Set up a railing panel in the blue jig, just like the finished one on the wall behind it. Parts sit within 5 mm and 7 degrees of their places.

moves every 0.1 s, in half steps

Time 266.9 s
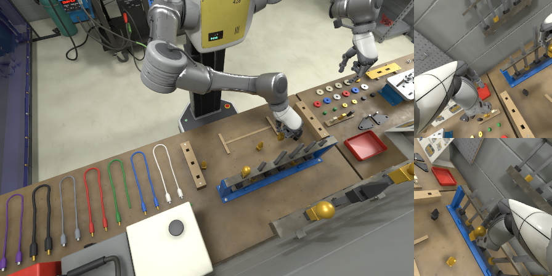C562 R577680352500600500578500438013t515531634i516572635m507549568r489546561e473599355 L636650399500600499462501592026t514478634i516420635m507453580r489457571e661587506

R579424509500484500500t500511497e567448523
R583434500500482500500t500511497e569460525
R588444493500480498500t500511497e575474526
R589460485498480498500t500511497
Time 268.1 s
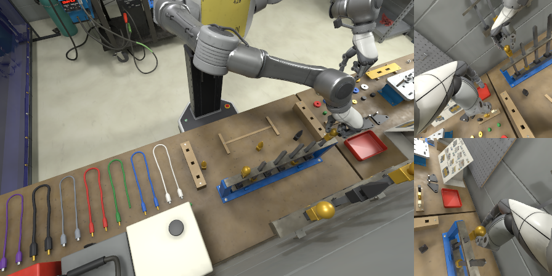C562 R616664344500600500592500460013t515531634i516572635m507549567r489546561e506595365 L636650399500600499462501592026t514478634i516420635m507453580r489457571e660587505

R496500503500500498500t500511497
Rt500511497
R496498501t500511497
Rt500511497
Rt500511497
Rt500511497
Rt500511497
Rt500511497
Rt500511497
Rt500511497
R494496503t500511497
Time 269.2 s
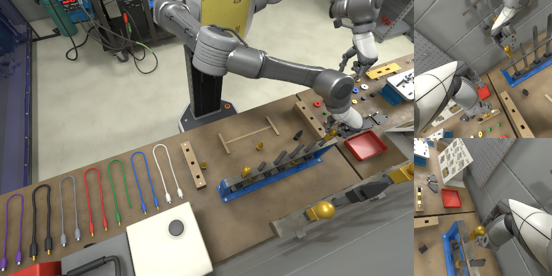C562 R616664344500600500592500460013t515531634i516572635m507549567r489546561e506595365 L636650399500600499462501592026t514478634i516420635m507453580r489457571e660587505

R496498503t500511497
R496504503500502498500t500511497
R496508503t500511497
R498508502t500511497
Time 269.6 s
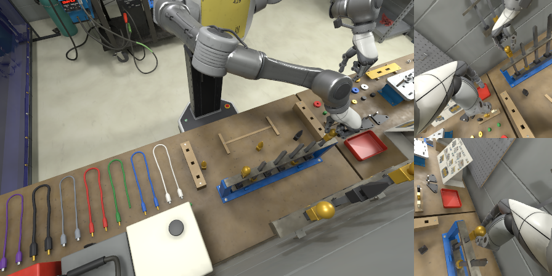C562 R616665344501600500591499459013t515531634i516572635m507549567r489546561e505596365 L636650399500600499462501592026t514478634i516420635m507453580r489457571e660587505

R498508502500500498500t499511497e509506503
R496508503t499511497
R496508503t499511497i502488497
R496508503t499511497
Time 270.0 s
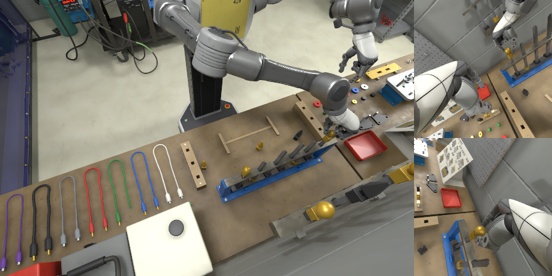C562 R617667344501600500591499459013t515531634i517572635m507549567r489546561e506596365 L636650399500600499462501592026t514478634i516420635m507453580r489457571e660587505

R496508503t499511497
R496510503t499511497
R496510503t499511497
R496508501t499511497
